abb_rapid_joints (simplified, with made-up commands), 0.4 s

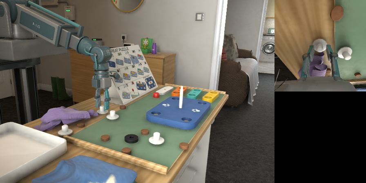R joints 0 70 29 29 0 -70 -80, 536 -1 38, 0 0 -100, 98 -17 0, 38. Torso joints 712. Camera 1121 -847 389, -42 87 -27, 90 44 1
MoveAbsJ [0.1,70.1,28.5,28.5,0.0,-70.2,-80.1], v10, fine, tool0;
g_MoveTo 38.0;
Set_torso [711.7];

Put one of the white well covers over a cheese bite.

MoveAbsJ [0.1,69.3,29.9,29.9,0.0,-69.3,-80.1], v30, fine, tool0;
